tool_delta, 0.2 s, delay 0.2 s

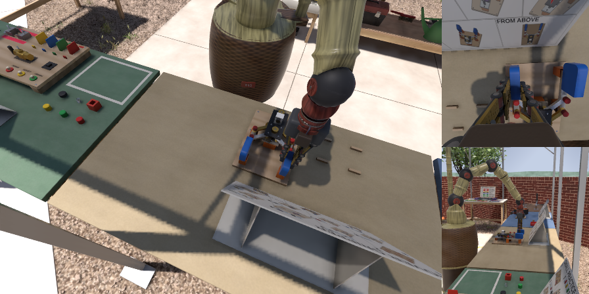R 225 560 335, 0 100 0, -92 0 39, 19. Base. Camera 1501, 3 83 55, 100 -4 0

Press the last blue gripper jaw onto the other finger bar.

R499501511500500500490 B500500500
